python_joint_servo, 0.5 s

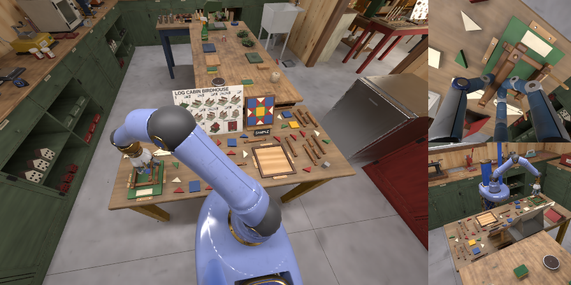R joints -51 42 5 89 -6 50 -31, 364 417 107, 2 -2 -100, 0 100 -2, 9, tips 0 -18 145, 5 8 141, -5 8 142. Torso joints 595. Base. Head -8 55. Camera 11 141 768, 57 -8 -82, -14 -99 0
arm.servo_j([-0.894, 0.725, 0.086, 1.562, -0.109, 0.869, -0.546])
arm.gripper.move(0.009)
arm.move_thumb(0.000, -0.018, 0.145)
arm.move_index(0.005, 0.008, 0.141)
arm.move_middle(-0.005, 0.008, 0.142)
torso.move(0.595)
base.move(0.000, 0.000, 0.000)
head.move(-0.140, 0.961)

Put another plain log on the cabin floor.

arm.servo_j([-0.898, 0.827, 0.080, 1.569, -0.124, 0.760, -0.532])
arm.gripper.move(0.018)
arm.move_thumb(0.000, 0.011, 0.128)
arm.move_index(-0.017, -0.010, 0.120)
arm.move_middle(0.018, -0.011, 0.120)
head.move(-0.141, 0.960)
